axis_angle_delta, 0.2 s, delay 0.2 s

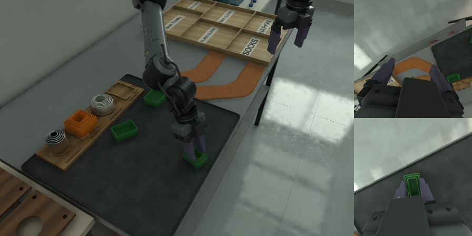R 512 -396 50, 32 13 -94, 37 -93 0, 35. L 390 -38 271, 0 0 -100, 0 -100 0, 94. Base. Camera 992 -665 744, -65 28 -71, 39 92 0

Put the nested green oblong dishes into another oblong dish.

right position: 0.0 0.0 0.0; gripper: 5.4
base: 0.0 0.0 0.0
